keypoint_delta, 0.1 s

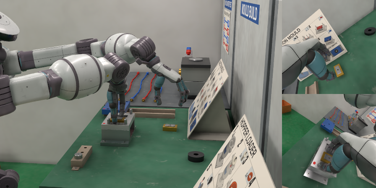R -100 480 1515, 0 100 1, 15 -1 99, 51, tips 22 21 153, 34 92 154, 9 92 155. L 121 451 1625, 2 100 0, -98 2 19, 71, tips 21 -13 154, 34 -104 155, 9 -104 154. Camera 1381, 0 25 97, 100 1 0

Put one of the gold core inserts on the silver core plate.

R500487499502500506500500497t500501500i500500500m500500500 L501525499496500500504500499t500500500i500500500m500499500
